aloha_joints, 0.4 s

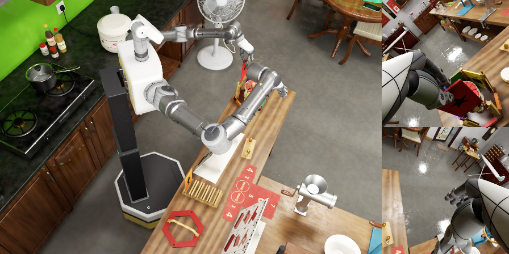R joints 70 96 -41 101 -88 79 -153, 559 -400 642, 0 0 -100, 100 0 0, 104, tips 9 -10 133, 25 112 135, 6 113 135, -11 113 131. L joints 51 36 -35 86 68 -67 -15, 751 146 331, 5 -5 -100, -55 83 -7, 0, tips 17 -41 135, 26 -58 135, 6 -56 135, -11 -46 60. Torso joints 931. Base. Camera -206 -1312 1898, 22 56 -80, 93 -36 1
[0.884, 0.634, -0.610, 1.508, 1.187, -1.175, -0.264, 0.00, 0.017, -0.041, 0.135, 0.026, -0.058, 0.135, 0.006, -0.056, 0.135, -0.011, -0.046, 0.060, 1.228, 1.671, -0.722, 1.762, -1.539, 1.382, -2.670, 1.00, 0.009, -0.010, 0.133, 0.025, 0.112, 0.135, 0.006, 0.113, 0.135, -0.011, 0.113, 0.131, 0.931, 0.000, 0.000, 0.000]

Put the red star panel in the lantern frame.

[0.878, 0.626, -0.616, 1.492, 1.188, -1.165, -0.286, 0.00, 0.016, -0.057, 0.128, 0.023, -0.051, 0.132, 0.006, -0.047, 0.130, -0.011, -0.046, 0.060, 1.228, 1.671, -0.722, 1.762, -1.539, 1.383, -2.670, 1.00, 0.009, -0.010, 0.133, 0.025, 0.112, 0.135, 0.007, 0.113, 0.135, -0.011, 0.113, 0.131, 0.931, 0.000, 0.000, 0.000]
